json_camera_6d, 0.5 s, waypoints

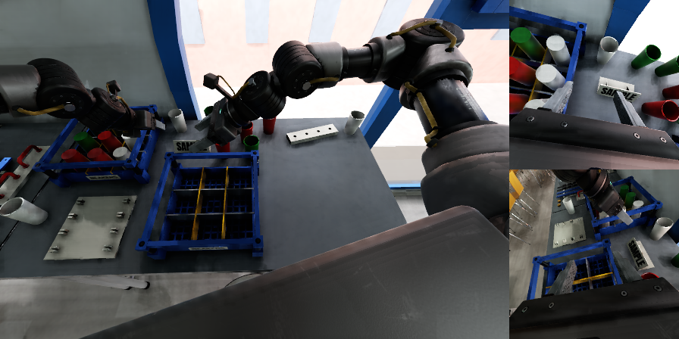R -149 -85 503, -81 32 49, 2 -82 57, 68. L -350 -141 638, -2 -4 100, 100 -3 2, 76. Base. Head -17 54. Camera 1451, 0 -58 -81
{"right": {"position": [-0.149, -0.085, 0.503], "rotation": [-0.588, -0.471, -0.658, 0.017, -0.820, 0.572], "gripper": 0.068}, "left": {"position": [-0.350, -0.141, 0.638], "rotation": [-0.027, -0.999, -0.042, 0.999, -0.027, 0.019], "gripper": 0.076}, "base": [0.000, 0.000, 0.000], "head": [-0.299, 0.949]}

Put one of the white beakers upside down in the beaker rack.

{"right": {"position": [-0.170, -0.095, 0.449], "rotation": [-0.067, -0.585, -0.808, 0.053, -0.811, 0.582], "gripper": 0.068}, "left": {"position": [-0.328, -0.208, 0.762], "rotation": [-0.022, -0.959, -0.283, 0.999, -0.028, 0.020], "gripper": 0.076}, "base": [0.000, 0.000, 0.000], "head": [-0.299, 0.949]}
